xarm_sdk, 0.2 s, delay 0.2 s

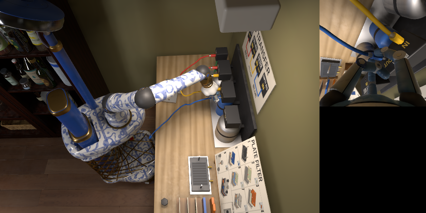R 597 -192 988, 30 -14 -94, 85 -41 33, 22, tips 0 28 100, 14 4 141, -14 4 141. Base. Camera 88 -752 2154, 15 48 -86, 90 -42 -7
arm.set_servo_cartesian([597.3, -191.5, 987.8, 160.7, -0.2, 64.1])
arm.set_gripper_position(129)
arm.move_thumb(0.0, 28.1, 100.4)
arm.move_index(13.7, 3.9, 141.5)
arm.move_middle(-13.6, 3.9, 141.0)
base.move(0.0, 0.0, 0.0)

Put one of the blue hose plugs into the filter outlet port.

arm.set_servo_cartesian([610.0, -199.6, 987.2, 159.8, -0.1, 64.0])
arm.set_gripper_position(40)
arm.move_index(1.0, 2.5, 135.4)
arm.move_middle(-1.8, 3.0, 135.3)
base.move(-0.1, 0.1, 0.0)
